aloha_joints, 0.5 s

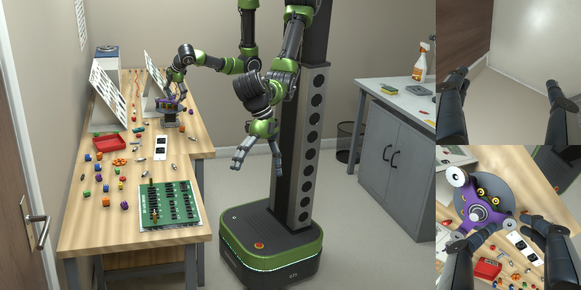R joints -1 -11 122 148 86 51, 422 -271 956, 0 0 -100, -58 81 0, 38, tips 0 -28 146, 12 27 147, -12 27 147. L joints 41 37 76 -30 -114 -46, 532 686 1069, 33 34 -88, -94 6 -33, 126, tips 0 75 145, 12 -74 147, -12 -74 147. Torso joints 728. Base. Camera 1104 1593 1654, -40 -81 -43, -90 44 1
[0.715, 0.639, 1.329, -0.523, -1.984, -0.801, 1.00, 0.000, 0.075, 0.145, 0.012, -0.074, 0.147, -0.012, -0.074, 0.147, -0.024, -0.194, 2.121, 2.576, 1.499, 0.892, 0.30, 0.000, -0.028, 0.146, 0.012, 0.027, 0.147, -0.012, 0.027, 0.147, 0.728, 0.000, 0.000, 0.000]

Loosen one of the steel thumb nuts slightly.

[0.715, 0.639, 1.330, -0.523, -1.984, -0.801, 1.00, 0.000, 0.075, 0.145, 0.012, -0.074, 0.147, -0.012, -0.074, 0.147, -0.053, -0.139, 2.059, 2.453, 1.701, 1.182, 0.30, 0.000, -0.029, 0.145, 0.012, 0.027, 0.147, -0.012, 0.027, 0.147, 0.728, 0.000, 0.000, 0.000]
